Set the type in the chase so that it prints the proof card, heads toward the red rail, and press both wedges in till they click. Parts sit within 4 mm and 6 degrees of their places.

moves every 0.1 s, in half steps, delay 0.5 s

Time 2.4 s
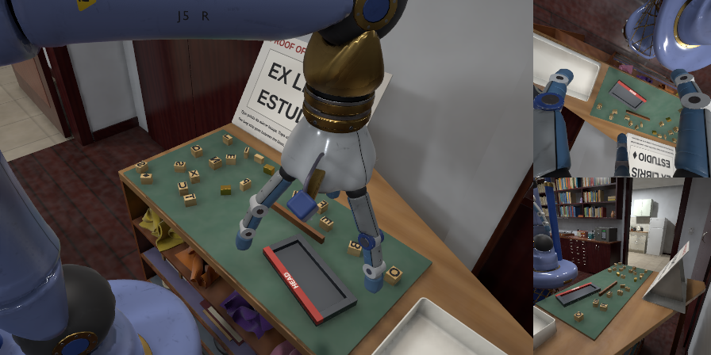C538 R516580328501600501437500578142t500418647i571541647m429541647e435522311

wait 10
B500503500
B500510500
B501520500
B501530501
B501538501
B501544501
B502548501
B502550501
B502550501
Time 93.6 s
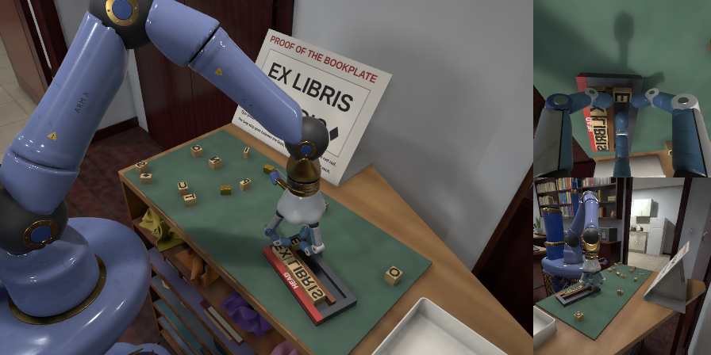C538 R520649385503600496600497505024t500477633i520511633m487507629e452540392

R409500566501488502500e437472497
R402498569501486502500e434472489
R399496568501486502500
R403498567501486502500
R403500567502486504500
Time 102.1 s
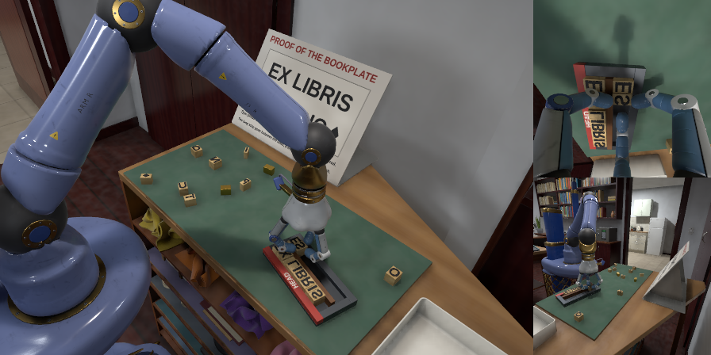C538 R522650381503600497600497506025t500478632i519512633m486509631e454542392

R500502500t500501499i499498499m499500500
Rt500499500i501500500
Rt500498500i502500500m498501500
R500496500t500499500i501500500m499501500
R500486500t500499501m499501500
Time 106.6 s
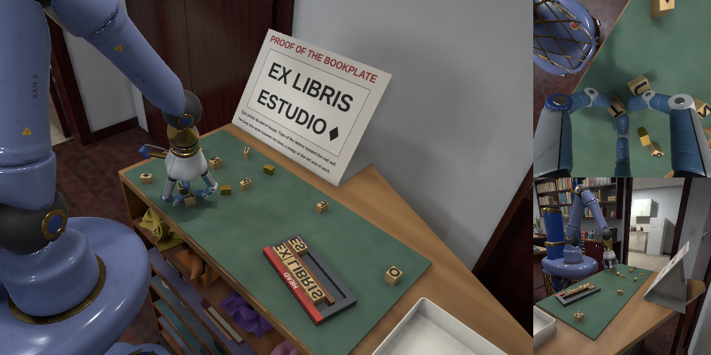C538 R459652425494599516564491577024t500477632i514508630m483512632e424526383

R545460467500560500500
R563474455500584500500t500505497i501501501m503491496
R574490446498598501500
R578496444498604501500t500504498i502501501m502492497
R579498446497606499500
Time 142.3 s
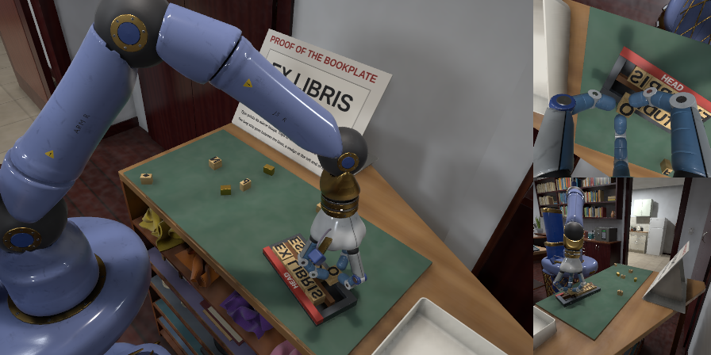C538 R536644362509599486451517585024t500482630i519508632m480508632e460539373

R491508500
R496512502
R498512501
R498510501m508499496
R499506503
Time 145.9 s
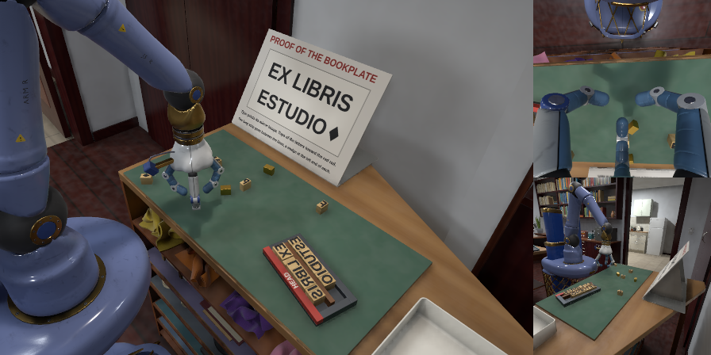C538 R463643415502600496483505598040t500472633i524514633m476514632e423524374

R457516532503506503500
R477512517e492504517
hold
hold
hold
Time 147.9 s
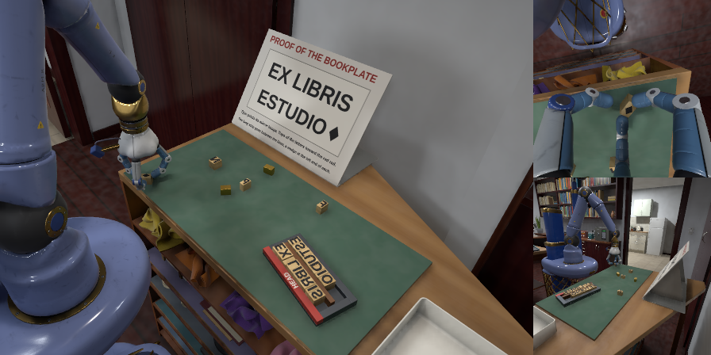C538 R431653439501600500496500600029t500478633i520511633m480511632e418527388

R500496500
R500488500
R502480499
R507468495
R517458488500498500500
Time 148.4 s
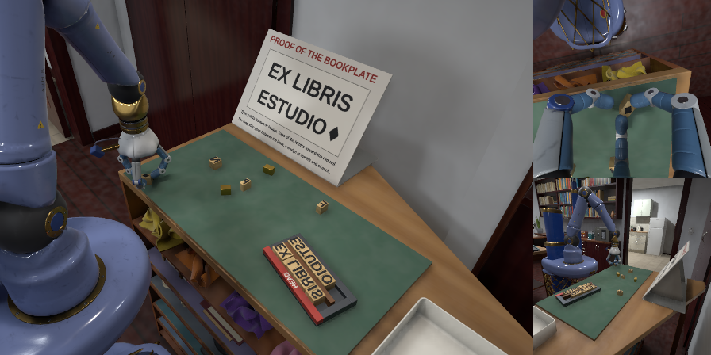C538 R431653439501600500496500600026t500480631i519509632m480510632e418527388

R537452471500494500500
R559456455500492500500
R578472438500490500500
R592490427497488499500
R600500424497488499500
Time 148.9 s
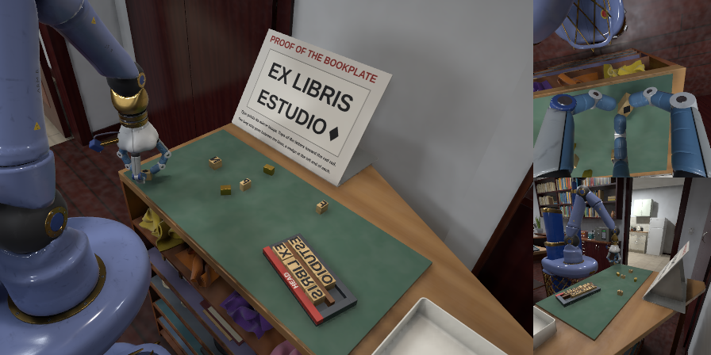C538 R432647438501600500496500600024t500482630i519508632m480508632e417526385

R602502425497488499500
R602502425499486498500
R604504424499486498500
R603504426499488498500
R603502426497488499500
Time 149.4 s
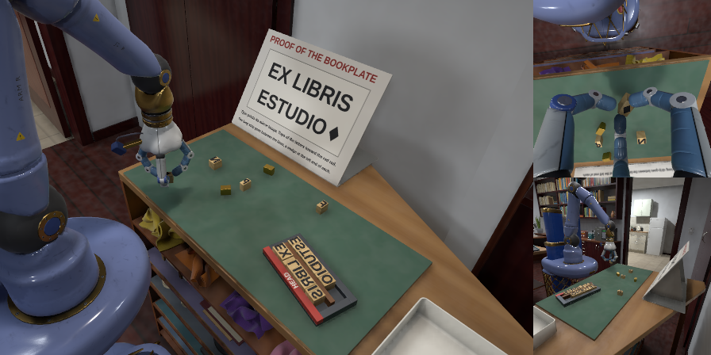C538 R451640423500600501487499599023t500482630i519508632m480508632e418523372

R604500424499486498500
R608500422499486498500
R608500422498486496500
R605502421497486497500
R603502422499488498500
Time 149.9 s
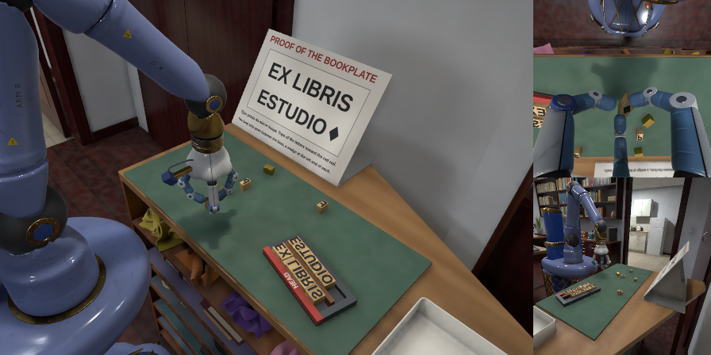C538 R478641404500600501475499597023t500482630i519508632m480508632e424524371

R603500422499488498500e570532504
R602500423499486498500
R602502423499486498500
R593510429499488498500
R580518439498490496500
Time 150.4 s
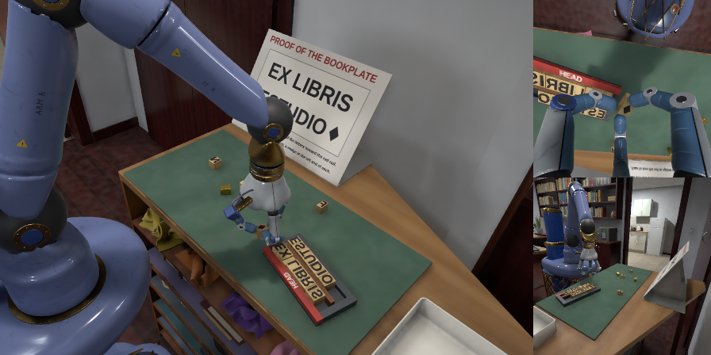C538 R505641383499600501463499593023t500482630i519508632m480508632e439528373

R560522456498494496500
R540520472499496498500
R521512489
R507504497
hold
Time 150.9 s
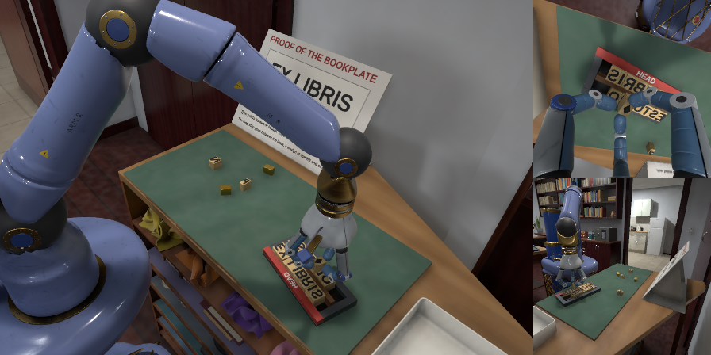C538 R531642363499600501452499588023t500482630i519508632m480508632e459538371

hold
hold
R500508500497498499500
R498514501
R498516501497500499500
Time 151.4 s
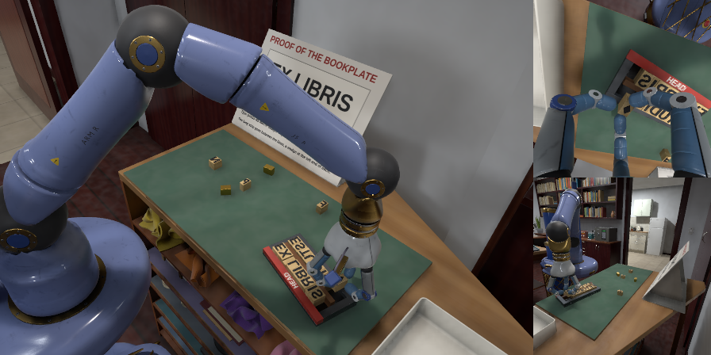C538 R538645358500600500450500587023t500482630i519508632m480508632e467544369

R497512499
R493508499
R488504499
R491506500
R496508500m508499496
R496510502
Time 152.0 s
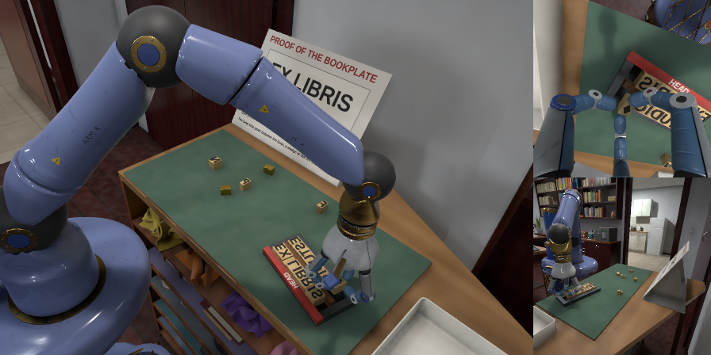C538 R538647358501600499449501586023t500482630i519508632m480508632e467544369

R497510503
R499508503t500499500
R501506502
hold
hold
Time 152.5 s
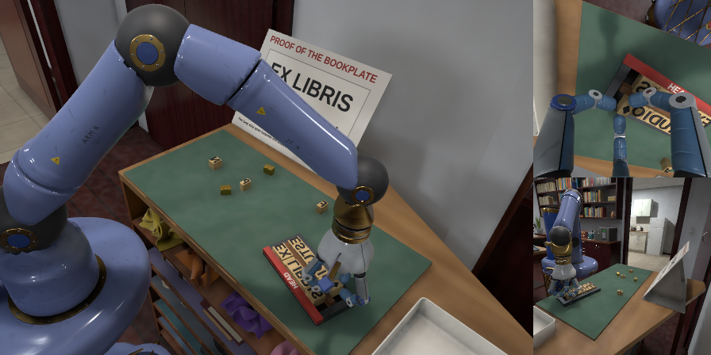C538 R536649358501600498449502586023t500482630i519507632m480507632e467544369

hold
R500502500i494500497m507499497
Rt500497501i498502498m503502498
R500500500t500494502i502505500m499504500
R500496500t500495502i502504501
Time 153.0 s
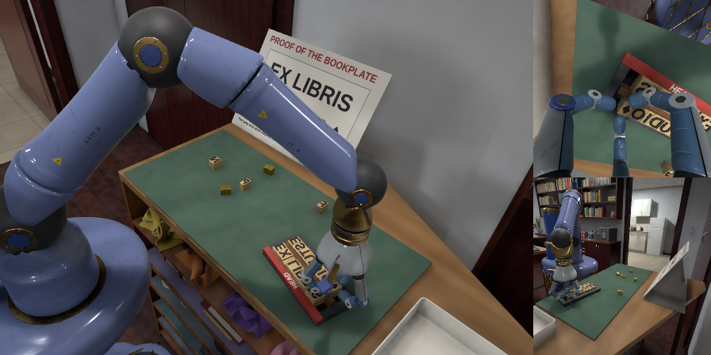C538 R536651359501600498450502586024t500482630i519507632m480507632e467544370

R500486500t500493502i506506502m495506501
R499476503i505504501m496504501
R495466509500498500500
R488464518500496500500i501501500
R473476538500490500500
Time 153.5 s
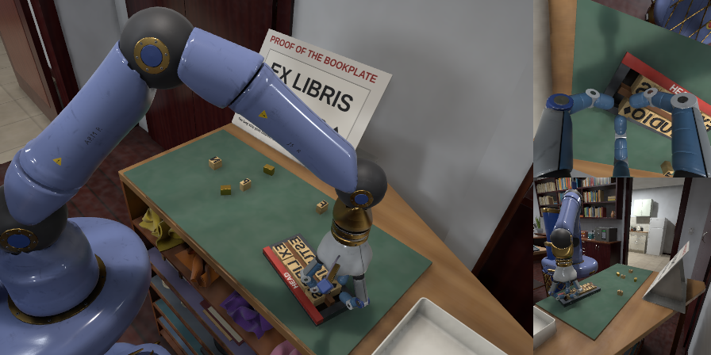C538 R536651359501600498449502586028t500478631i519510631m480510632e468544370

R457490560501484502500
R439498581501480502500e455474526
R428502595500476500500e447472530
R422500602500474500500e446472526
R423498604501474502500e451476522
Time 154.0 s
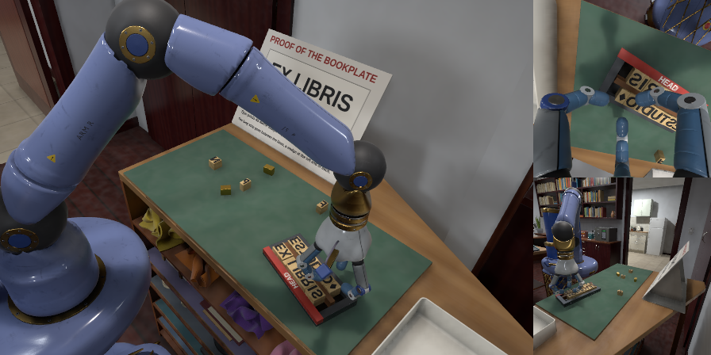C538 R534644362501600498448502585040t500472633i524514633m476514633e464541370

R421500604502474504500e454482520
R420502603503476501500
R421500604503474501500
R423498604501474502500
R425498603501474502500
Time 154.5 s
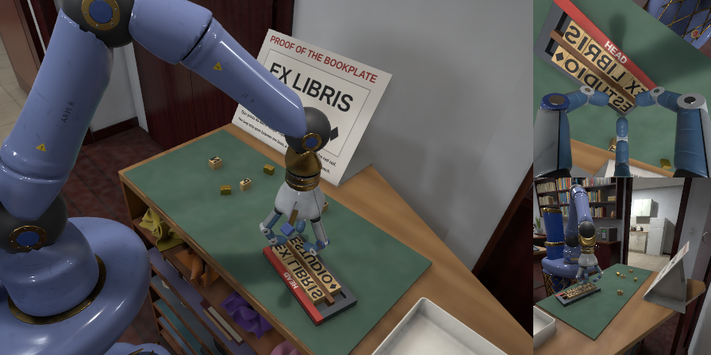C538 R517643385502600499431502572040t500472633i524514633m476514633e451534376

R424498601501474502500
R428504595502476504500
R438512582502480504500
R457518560503486501500
R474518540502490499500
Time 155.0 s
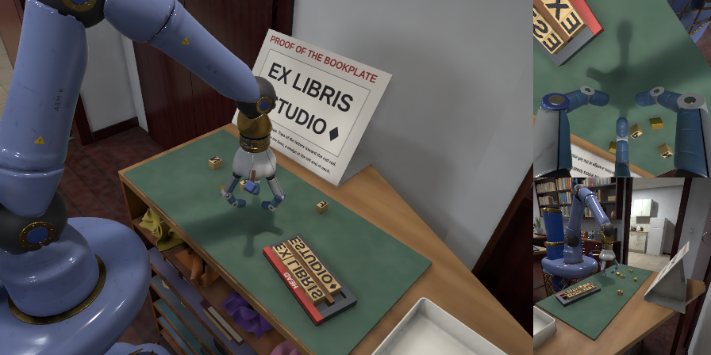C538 R496644413501600500416501554040t500472633i524514633m476514633e440530381

R486512519
R496504506
hold
hold
hold
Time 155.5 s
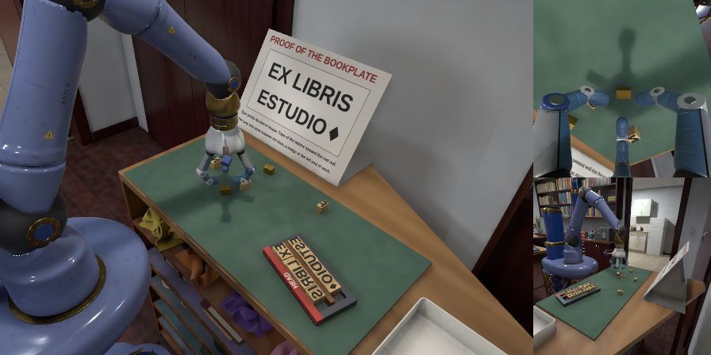C538 R480646434500600500408500538040t500472633i524514633m476514633e436531388

hold
R500516500
R502530499
R502530499
R500520500t500504500i498498500m503498500
R498512501t500506500i496497500m505497500
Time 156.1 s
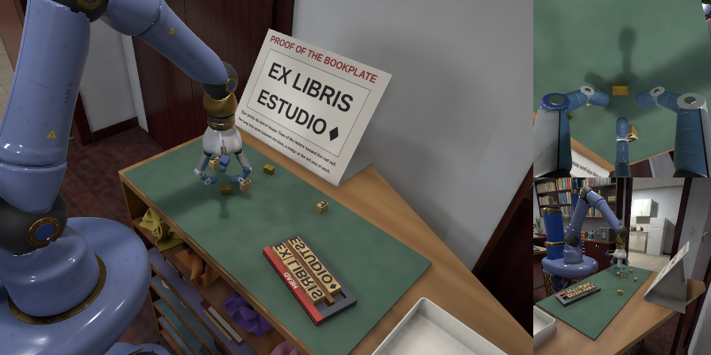C538 R479647436500600501407500537040t500472633i524514633m476514633e436532390

R498506501i496497500
Rt500504500i495498500m505497500
Rt500497500i495498500m504498500
R500500500t500499499i498499499m502499499
Rt500501498i497498497m503498497
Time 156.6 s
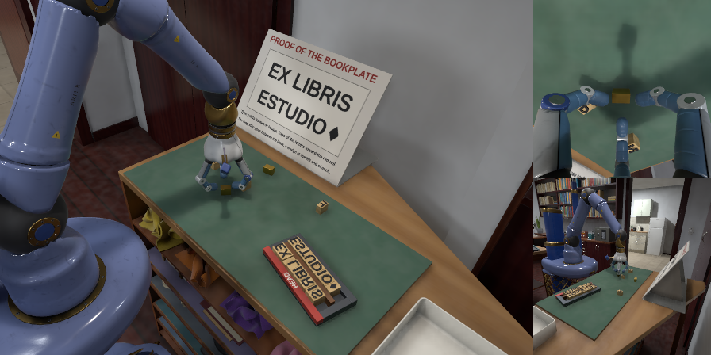C538 R479653436500600500407500537039t500473633i524514633m476514633e439534392

Rt500502499i499499498m501499498
Rt500503499i498499499m502499499
R502496499
R502488499
R501478497i498497499
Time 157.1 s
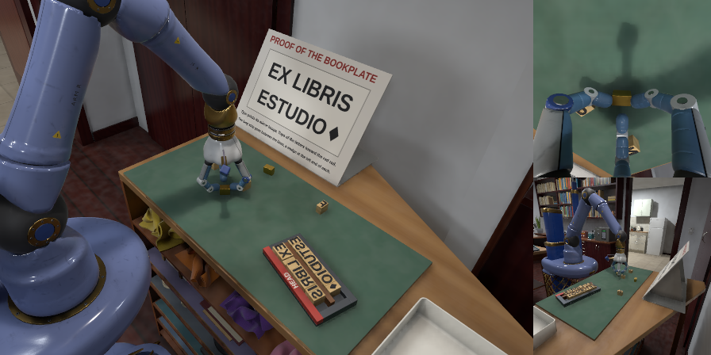C538 R479654436500600501407500537028t500476633i518511633m483510633e439534393

R503466492500506500500e484488488
R511456484500514500500e480484480
R523452464500532500500e483482470
R539454439500552500500
R552472418501572502500t500503499i497496498m501499500
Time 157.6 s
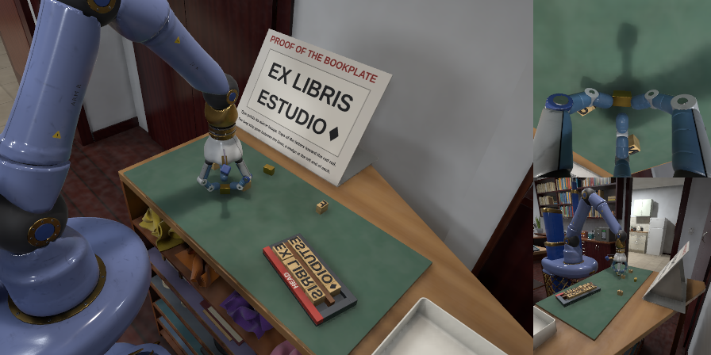C538 R479653436500600501407500537025t500477632i518512632m485509631e438534392

R559490406499584503500m502499500
R564498402498590501500t500504499i496496498
R561500401497592499500i496495497m502499499
R559500400497592499500
R558500398498590501500t500504498i496495497
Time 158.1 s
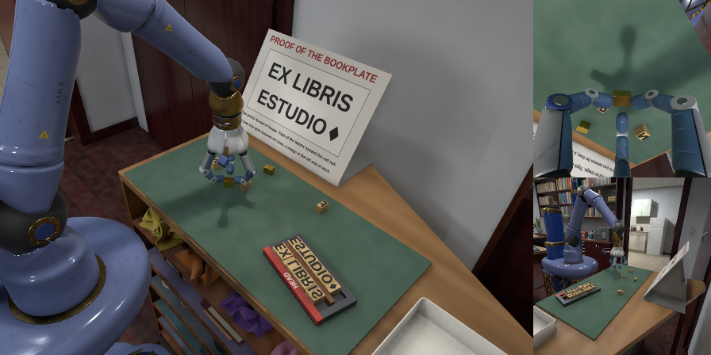C538 R484642428501600501418500557024t500477632i517511632m485509631e434529385

R559498396500590500500
R559498396499592498500
R558498398497592499500e537518505
R559502400498590501500
R561504399497590499500
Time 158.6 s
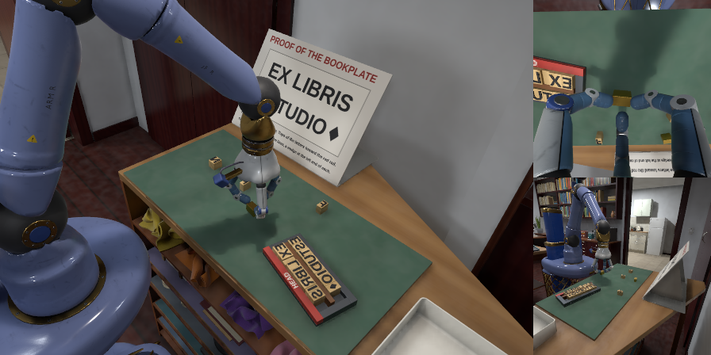C538 R500641402500600500486500599022t500478633i517512632m487508630e438529380

R560504397497590499500
R553508407499582498500
R547514423499570498500
R534518444499552498500
R523516462499534498500
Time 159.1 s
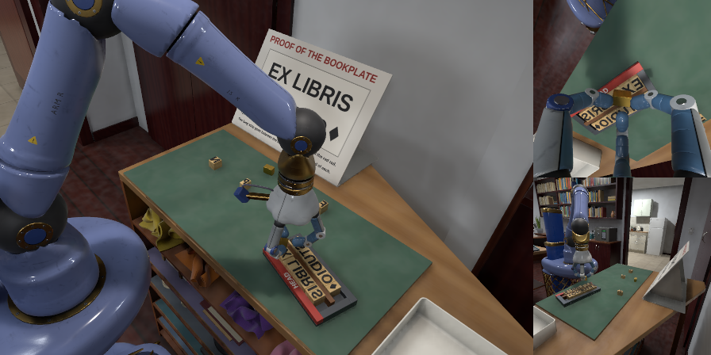C538 R516641374500600500566500575022t500478633i517512632m487507630e448533380

R512508482499516498500
R504502494
Rt500505497i497494498
hold
R501500502
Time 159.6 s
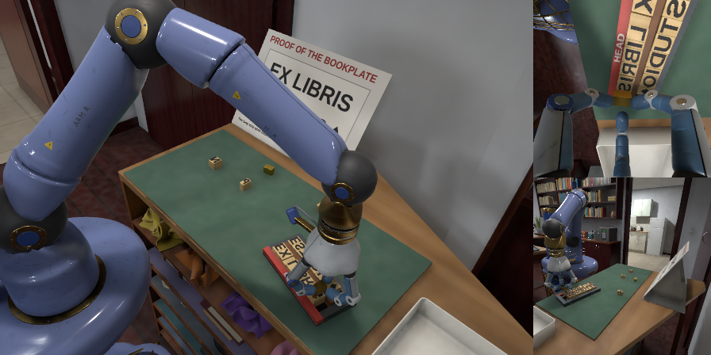C538 R529644351499600499599501516022t500478633i517512632m487507630e463542378

R501506502492498497500
R499512503488494497500
R498514505490494498500
R500514504
R502510505
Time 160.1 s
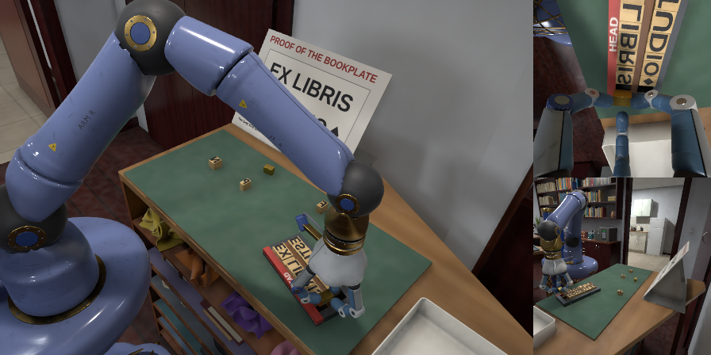C538 R530645349500600499600500509022t500478633i517512633m487507630e464543377

R502504505
R502506504
R499510503
R498514501
R497512499
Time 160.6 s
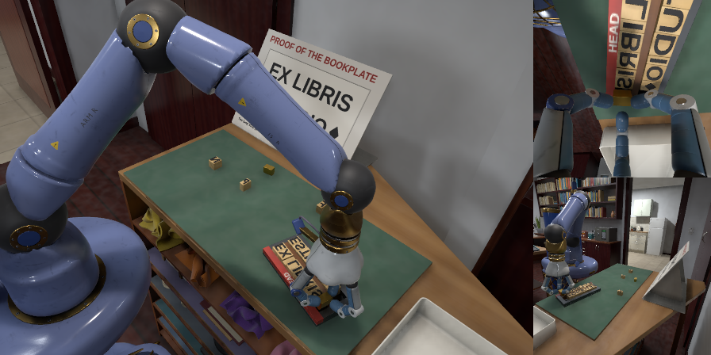C538 R530648349502600493599499512022t500478633i517512633m487507630e464544380

hold
hold
R500504500
hold
hold
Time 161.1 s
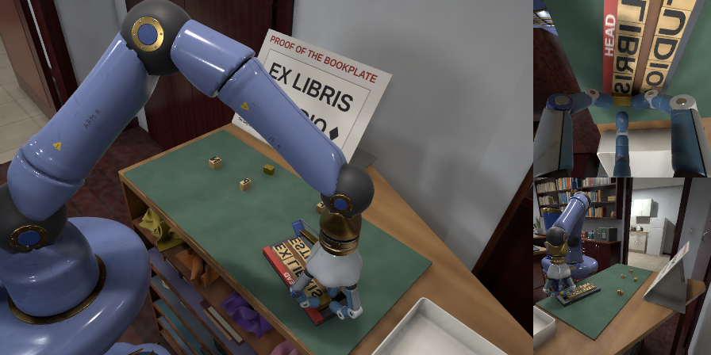C538 R530650350502600493599499512022t500478633i517512633m487507630e465545381

R498502501498500501500
Rt500502499i499497499
R500504500t500499500i500499500
Ri501500500m499501500
R500502500t500498500i502501500m498501500
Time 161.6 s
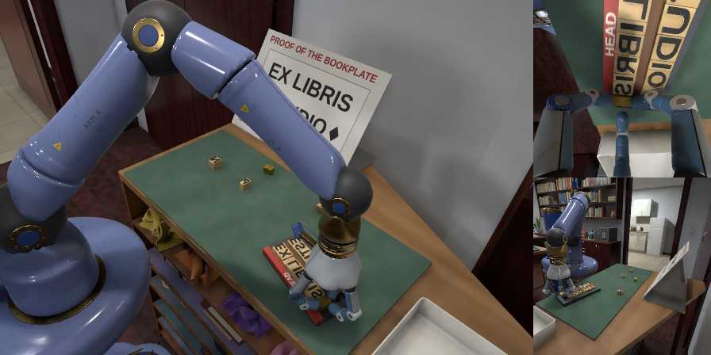C538 R530651350502600493599499512022t500478633i517512633m487507630e465545381

R498496501t500499500i501501501m499501500
R497490503t500499500i502501501m499501500e495498509
R497488503503504501500t500507500i497496501m501499503e494498507
R497488503505510502500
R497492503507514501500t500506500i496496500m502498502
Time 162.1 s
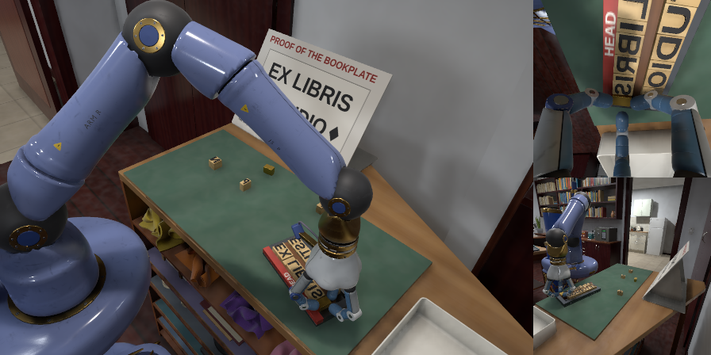C538 R530651350502600493599499512022t500477633i516512632m487508630e465545381

R497498503509516500500t500505499i495496499m504498500
R496504502507512501500t500504500i495497500m505497500
R498508501t500504500i496497500
R498510501t500504500i496498500
R500512500t500500499i499499499
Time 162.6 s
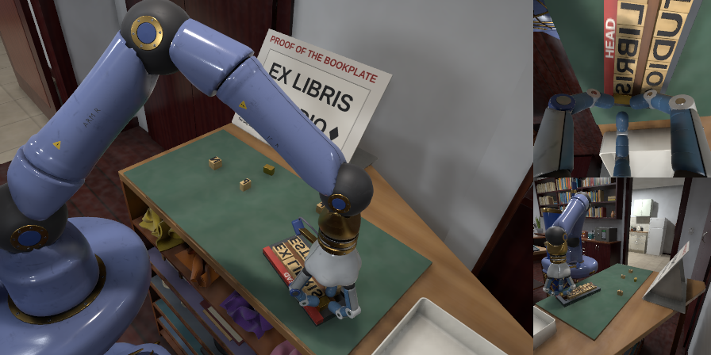C538 R530649350501600494600499508019t500481633i516510633m486508632e465545382

R500512500t500503498i495497497m505497497
R500512500t500505496i492495494m508496494
R500512500t500508496i489494492m511494492
hold
Ri492496495m509495494
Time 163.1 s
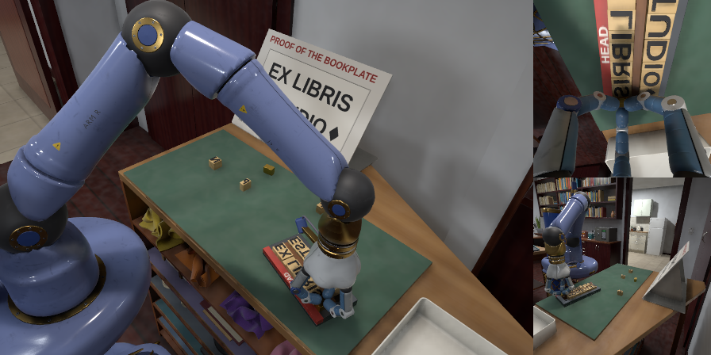C538 R529650351500600499600500500006t500487633i510506633m492505633e465545380

R498508501t500504498
Ri493497496m508496495
R498502501t500503499m507496496
R498490501i494497497
R498478505500502500500t500501500i496498498m505498497
R497464512500504500500t500493502i505504500m496503500
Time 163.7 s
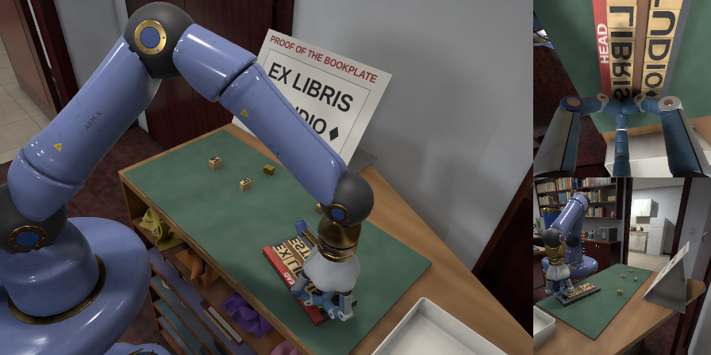C538 R529652351500600499600500500000t500492629i506503629m494503630e466546380

R493466529500508500500t500484503i515509502m485509501
R488474553500516500500t500483502i517511503m482511502
R483484582500524500500t500487501
R478494604501532502500
R472498615501536502500i503502500
R470498620500536500500e456500559
